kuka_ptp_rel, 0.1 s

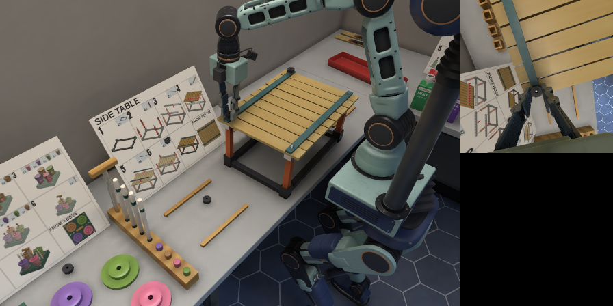R joints 3 19 40 94 -13 73 129, 440 226 228, 0 -1 -100, -100 -1 0, 25. Torso joints 274. Base. Camera -172 908 880, 49 -55 -67, -75 -67 0

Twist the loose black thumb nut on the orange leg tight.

PTP_REL {A1 0.01, A2 -0.06, A3 -0.06, A4 0.06, A5 0.08, A6 -0.08, A7 0.27}
GRIP(0.0)
